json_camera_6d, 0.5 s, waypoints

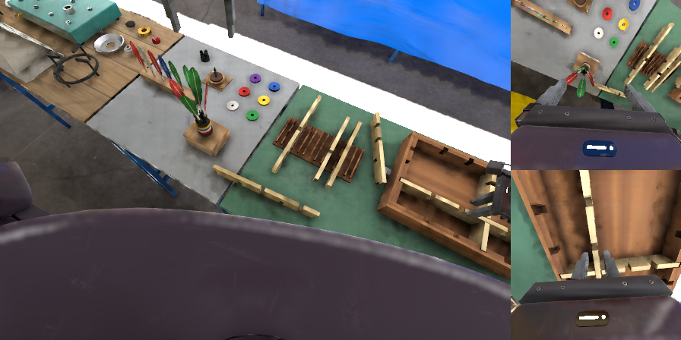R 596 103 590, 0 42 91, 55 -76 35, 28. L -111 -304 465, 0 43 90, 99 15 -7, 110. Base. Camera 656, 0 -42 -91
{"right": {"position": [0.596, 0.103, 0.590], "rotation": [-0.838, -0.494, 0.231, 0.545, -0.761, 0.352], "gripper": 0.028}, "left": {"position": [-0.111, -0.304, 0.465], "rotation": [0.165, -0.892, 0.420, 0.986, 0.149, -0.071], "gripper": 0.110}, "base": [0.000, 0.000, 0.000]}

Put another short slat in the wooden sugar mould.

{"right": {"position": [0.510, 0.002, 0.619], "rotation": [-0.421, -0.819, 0.390, 0.907, -0.381, 0.179], "gripper": 0.028}, "left": {"position": [-0.111, -0.305, 0.465], "rotation": [0.165, -0.892, 0.421, 0.986, 0.149, -0.072], "gripper": 0.110}, "base": [0.000, 0.000, 0.000]}
